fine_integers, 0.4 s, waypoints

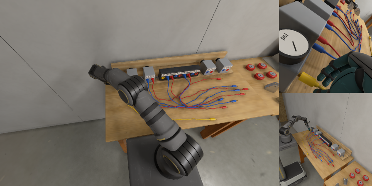R 524 203 904, 17 2 -99, -19 -98 -5, 13, tips 13 27 104, 20 52 105, 6 53 105. Base. Head -9 55. Camera 11 149 1553, 57 -9 -82, -15 -99 0
52398,20303,90413,-30781,2982,-2604,1298,1266,2694,10409,1993,5217,10514,566,5287,10494,0,0,0,-1506,9584

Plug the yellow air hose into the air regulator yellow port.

52420,20456,90598,-29845,5817,-4439,50,1249,3208,10426,1994,4478,10518,561,4627,10501,12,6,-1,-1497,9581
